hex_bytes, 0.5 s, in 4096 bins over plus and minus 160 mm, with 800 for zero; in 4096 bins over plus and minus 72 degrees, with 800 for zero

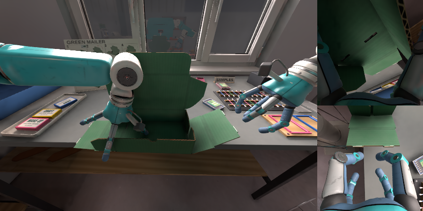R 256 200 231, -47 88 3, 65 32 68, 38, tips 0 -26 122, 24 0 122, 0 25 122, -46 0 123. L -147 275 243, -35 94 -1, 7 2 -100, 126, tips 0 101 103, 103 0 101, 0 -102 102, -96 0 108. Base. Head 0 35. Camera 1042, 0 57 82, 100 0 0

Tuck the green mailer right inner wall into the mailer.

7578AE9C184B84B817DE58008D17B26DE8007778006E078B9558007A680080080080080080000080080D7F38368007D78008008007E68007E5800800800800800
